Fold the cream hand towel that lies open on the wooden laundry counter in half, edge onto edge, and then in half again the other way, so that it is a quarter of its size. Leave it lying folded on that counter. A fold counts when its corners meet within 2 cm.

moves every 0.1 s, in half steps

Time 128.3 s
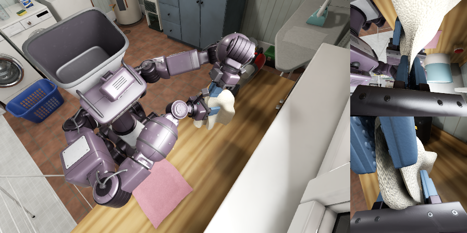C556 R525649361586538534538497408042e432643278 L519628359455586478538496408008e539642438

hold
hold
hold
hold
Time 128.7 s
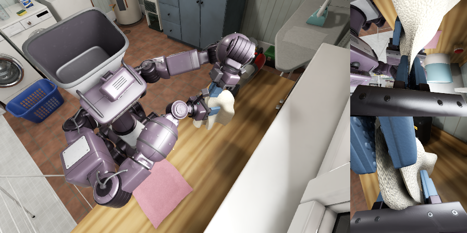C556 R525650361586538535538497408042e432643278 L519628359455586478538496408008e539642438

hold
hold
hold
hold
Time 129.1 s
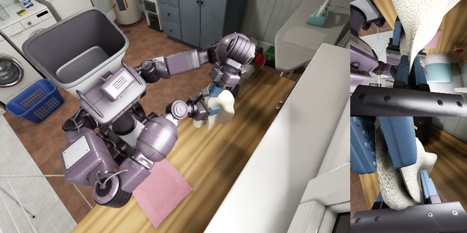C556 R525650361586538534538497408042e432643278 L519628359455586478538496408008e539642438

hold
hold
hold
hold
